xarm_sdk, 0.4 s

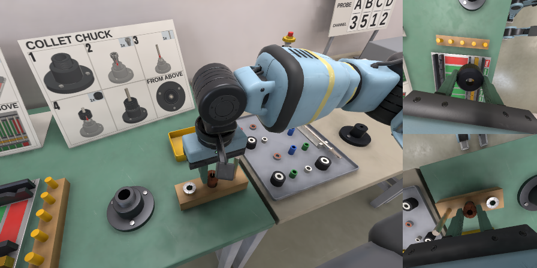R 436 -133 871, 0 0 -100, 0 100 0, 29. L 444 280 983, 0 0 -100, -99 14 0, 52. Base. Camera 216 -28 1234, 67 -24 -70, -34 -94 0
right.set_servo_cartesian([435.8, -133.2, 870.7, -179.9, -0.2, 179.9])
right.set_gripper_position(225)
left.set_servo_cartesian([444.1, 280.4, 983.5, -180.0, 0.0, -98.2])
left.set_gripper_position(406)
base.move(0.0, 0.0, 0.0)

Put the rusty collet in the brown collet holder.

right.set_servo_cartesian([436.4, -134.2, 848.3, -180.0, -0.1, 179.9])
right.set_gripper_position(0)
left.set_servo_cartesian([444.0, 280.4, 984.2, -180.0, 0.0, -98.2])
left.set_gripper_position(330)
base.move(-0.2, 0.0, 0.0)
